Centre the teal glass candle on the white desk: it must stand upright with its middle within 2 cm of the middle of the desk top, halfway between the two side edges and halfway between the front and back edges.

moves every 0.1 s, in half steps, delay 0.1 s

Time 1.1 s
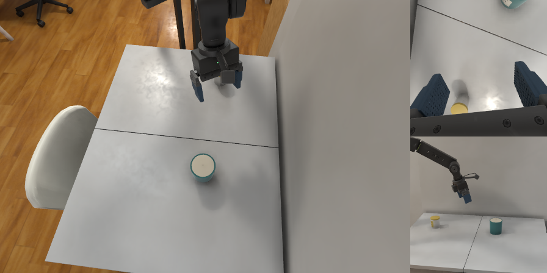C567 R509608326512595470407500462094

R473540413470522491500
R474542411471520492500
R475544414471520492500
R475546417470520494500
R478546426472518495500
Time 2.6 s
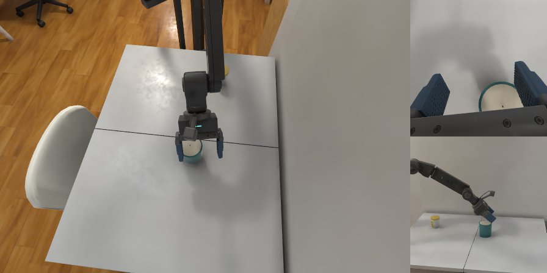C567 R498629290506571429400500492094

R475500546500504500500
R473500552
R479500544500502500500
R484500530502502501500
R491502516
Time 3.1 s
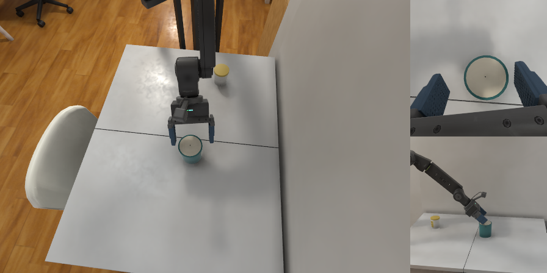C567 R493629301504570429400500495094

R497500505
hold
hold
R497522498
R495544494500502500500
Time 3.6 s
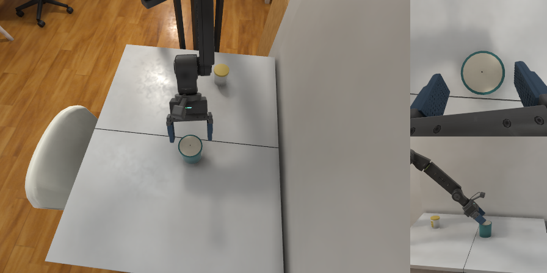C567 R492629303503571429400500495094

R495558489
R499558484498500499463
R500548486500500500500
R500532490
R499516494
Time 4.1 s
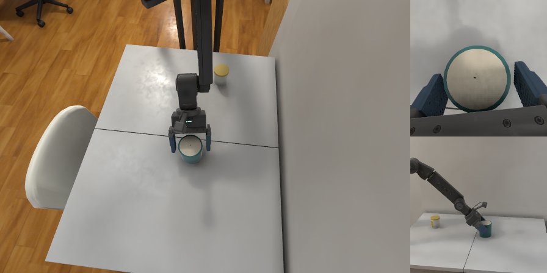C567 R491643299503571430400500496089

hold
hold
R502500501500500500490
R502500501500500500490
R500498500500500500490
R500488500
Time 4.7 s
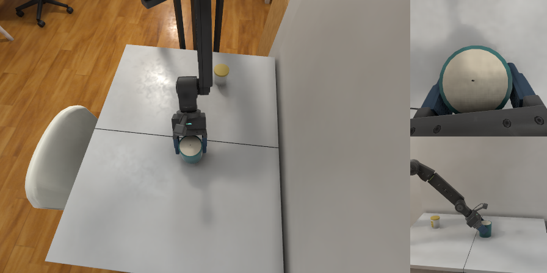C567 R491644299503571430400500496071

R500478500
R498466503
R496466509
R497478508
hold
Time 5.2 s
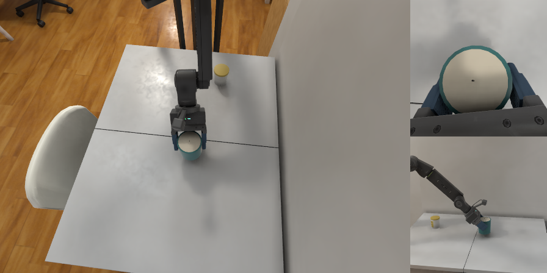C567 R490638301503571430400500496070

R500498500
hold
R498496503
R492490519500502500500
R485484538
R480492557500504500500
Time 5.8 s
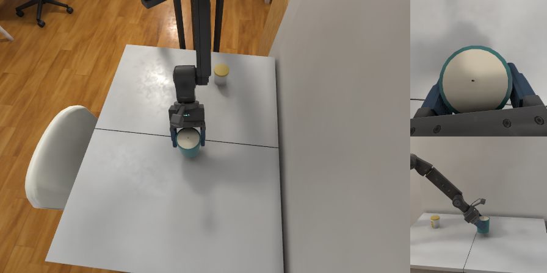C567 R489637303502571430400500497070

R477506564
R482526551500502500500
R490538528
R495538511
R498528503
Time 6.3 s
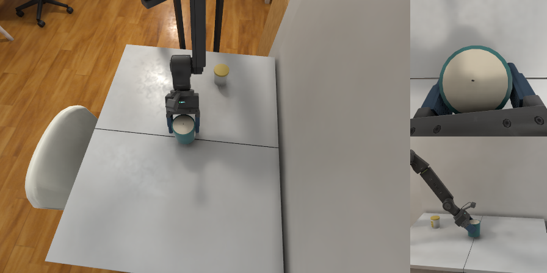C567 R485642315501571430400500499070

R500512500
hold
hold
R502502501500500500524
hold
hold
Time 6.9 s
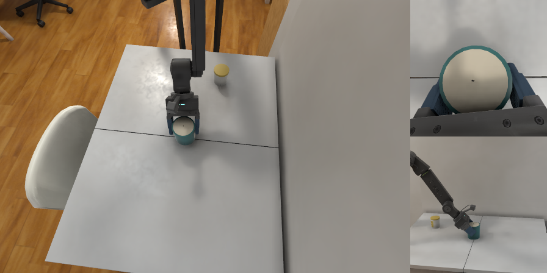C567 R485644315501571429400500499070

R500502500
hold
hold
R500494507
R500482517
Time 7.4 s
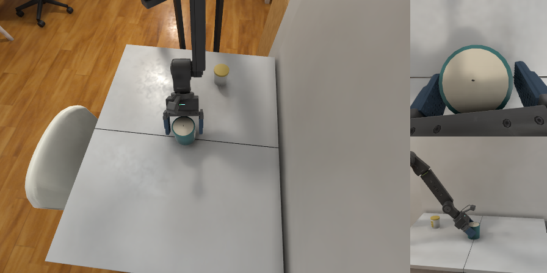C567 R485644315501571429400500499094

R499468529
R499454540
R498444548
R499438550
R499442546
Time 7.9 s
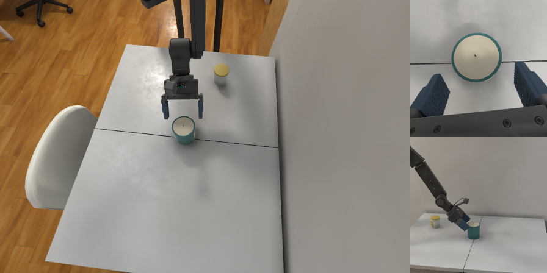C567 R485633325501571429400500499094

R499450536
R500466524
hold
hold
hold
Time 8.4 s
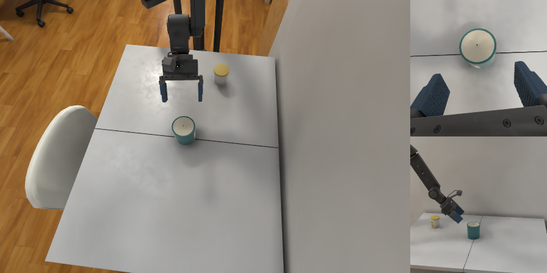C567 R485624332501571429400500499094

hold
hold
hold
hold
hold
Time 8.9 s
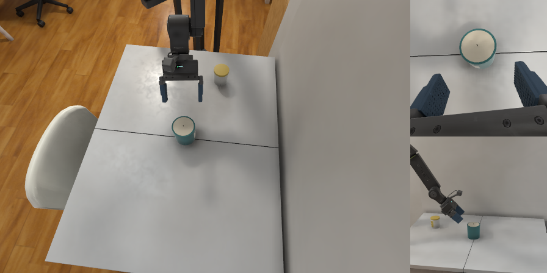C567 R485624332501571429400500499094

hold
hold
hold
hold
hold
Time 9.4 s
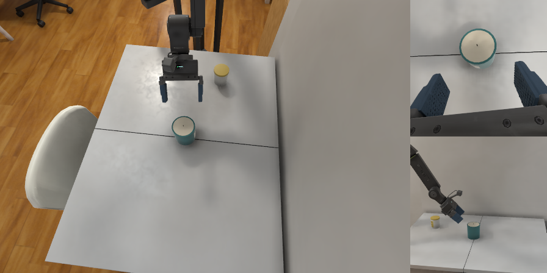C567 R485624332501571429400500499094

done
